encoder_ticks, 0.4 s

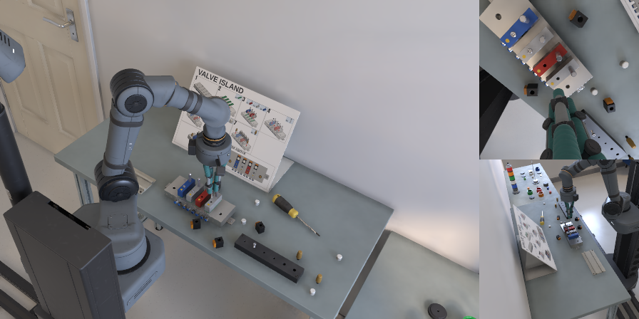R joints -44 80 6 118 -18 65 -144, 397 -54 995, 0 -1 -100, 100 1 0, 8. Torso joints 734. Base. Camera -434 -607 2087, 63 35 -69, 55 -83 7
1544,2958,2117,3396,1842,2786,412,8,734,0,0,2048

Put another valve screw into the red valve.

1504,2923,2123,3445,1867,2717,282,5,734,0,0,2048
